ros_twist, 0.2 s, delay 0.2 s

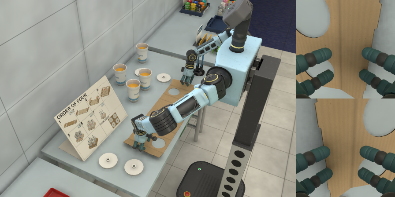R 381 -300 32, -1 20 -98, -1 98 20, 37, tips 19 -27 111, 19 26 111, -19 26 111, -19 -27 111. L 381 308 32, -1 -19 -98, 0 98 -19, 37, tips 19 28 112, 19 -25 110, -19 -25 110, -19 28 112. Base. Camera -152 1249 1325, 36 -66 -66, -88 -48 0

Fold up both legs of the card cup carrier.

right_twist: {linear: {x: -0.005, y: 0.042, z: -0.047}, angular: {x: -0.35, y: 0.04, z: 0.03}}
right_gripper: {position: 0.038}
right_thumb: {thumb_x: 0.000, thumb_y: 0.000, thumb_z: 0.000}
right_index: {index_x: 0.000, index_y: 0.000, index_z: 0.000}
right_middle: {middle_x: 0.000, middle_y: 0.000, middle_z: 0.000}
right_ring: {ring_x: 0.000, ring_y: 0.000, ring_z: 0.000}
left_twist: {linear: {x: -0.004, y: -0.046, z: -0.050}, angular: {x: 0.36, y: 0.02, z: 0.00}}
left_gripper: {position: 0.038}
left_thumb: {thumb_x: 0.000, thumb_y: 0.000, thumb_z: 0.000}
left_index: {index_x: 0.000, index_y: 0.000, index_z: 0.000}
left_middle: {middle_x: 0.000, middle_y: 0.000, middle_z: 0.000}
left_ring: {ring_x: 0.000, ring_y: 0.000, ring_z: 0.000}
cmd_vel: {linear: {x: 0.000, y: 0.000}, angular: {z: 0.00}}
